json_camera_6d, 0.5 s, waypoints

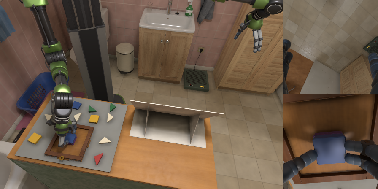R -373 226 922, -4 66 75, 16 -74 65, 41, tips 0 -29 130, 12 28 131, -12 28 131. L 553 -274 940, 10 69 71, -36 -64 68, 126, tips 0 75 145, 12 -74 147, -12 -74 147. Base. Camera 897, 3 -66 -75
{"right": {"position": [-0.373, 0.226, 0.922], "rotation": [-0.986, -0.150, 0.078, 0.165, -0.740, 0.652], "gripper": 0.041, "thumb": [0.000, -0.029, 0.130], "index": [0.012, 0.028, 0.131], "middle": [-0.012, 0.028, 0.131]}, "left": {"position": [0.553, -0.274, 0.940], "rotation": [-0.928, 0.323, -0.185, -0.359, -0.642, 0.677], "gripper": 0.126, "thumb": [0.000, 0.075, 0.145], "index": [0.012, -0.074, 0.147], "middle": [-0.012, -0.074, 0.147]}, "base": [0.000, 0.000, 0.000]}

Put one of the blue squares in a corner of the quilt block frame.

{"right": {"position": [-0.373, 0.221, 0.916], "rotation": [-0.985, -0.151, 0.078, 0.165, -0.741, 0.651], "gripper": 0.032, "thumb": [0.000, -0.024, 0.127], "index": [0.012, 0.025, 0.130], "middle": [-0.012, 0.024, 0.130]}, "left": {"position": [0.553, -0.273, 0.940], "rotation": [-0.928, 0.323, -0.185, -0.359, -0.643, 0.677], "gripper": 0.126, "thumb": [0.000, 0.075, 0.145], "index": [0.012, -0.074, 0.147], "middle": [-0.012, -0.074, 0.147]}, "base": [0.000, 0.000, 0.000]}
